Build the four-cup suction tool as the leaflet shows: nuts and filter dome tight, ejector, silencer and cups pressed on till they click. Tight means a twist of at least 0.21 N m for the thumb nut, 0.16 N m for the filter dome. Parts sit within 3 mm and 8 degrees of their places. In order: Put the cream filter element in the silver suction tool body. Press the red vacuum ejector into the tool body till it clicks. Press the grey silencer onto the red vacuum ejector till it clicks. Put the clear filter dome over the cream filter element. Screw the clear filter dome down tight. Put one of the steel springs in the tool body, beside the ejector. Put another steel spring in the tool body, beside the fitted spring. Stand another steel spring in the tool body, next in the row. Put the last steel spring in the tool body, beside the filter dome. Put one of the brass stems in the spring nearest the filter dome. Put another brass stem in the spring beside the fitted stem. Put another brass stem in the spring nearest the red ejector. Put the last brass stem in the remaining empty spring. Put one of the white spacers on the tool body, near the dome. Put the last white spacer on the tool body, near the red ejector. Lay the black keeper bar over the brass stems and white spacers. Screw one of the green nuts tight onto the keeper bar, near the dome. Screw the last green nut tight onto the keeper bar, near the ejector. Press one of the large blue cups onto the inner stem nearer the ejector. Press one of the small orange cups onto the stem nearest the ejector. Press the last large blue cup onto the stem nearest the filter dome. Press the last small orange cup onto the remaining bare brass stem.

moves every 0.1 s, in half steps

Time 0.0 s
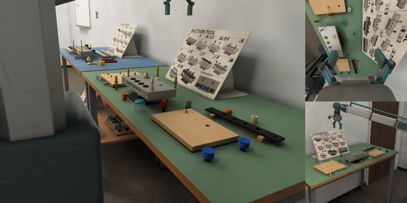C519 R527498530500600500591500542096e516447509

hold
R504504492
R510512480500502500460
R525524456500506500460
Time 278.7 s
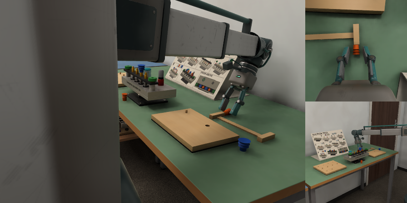C519 R566573447460588475448501585038e573520443

hold
hold
hold
hold
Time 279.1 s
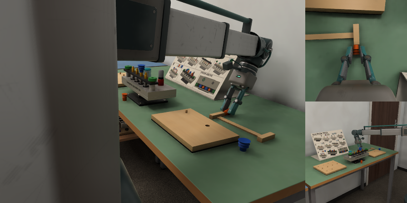C519 R566573447460588475448500585019e573520442

hold
hold
hold
R500494500
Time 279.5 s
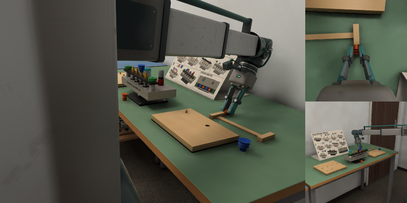C519 R566573447460588475448500585015e573520442

R500484500503500497500
R496472502511498489495
R491464504519498479504
R483462507525496470500
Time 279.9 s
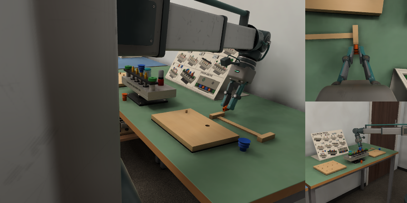C519 R565568448467593482447498585015e569515440

R476468510528496467500
R472474511529496464500
R469482513529496464500
R467488514529496464500
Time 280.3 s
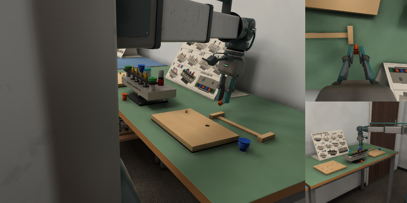C519 R560564450488599497444495583015e554507433

R467490514529496464500
R467492514529496464500
R467494514527496465500
R466498512527496465500
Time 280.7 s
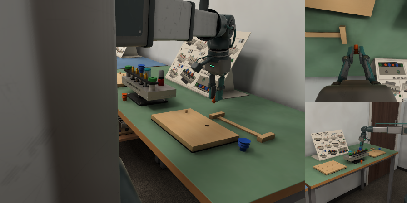C519 R555563452507599512441494581015e537505425

R466500512527496465500
R466502512528496463500
R467504514528496463500
R467506514526496463500
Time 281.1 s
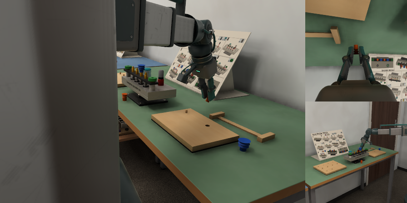C519 R548563455530591530438495578015e521509417

R467508514526496463500
R466512512526498463500
R466516512526498463500
R470522510526498463500
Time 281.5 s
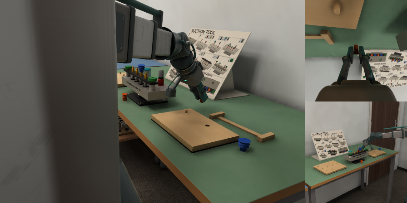C519 R543566457548576543436497576015e506517411

R474528511526496463500
R482532508523496467500
R487530505517498473500
R493522503510498483500
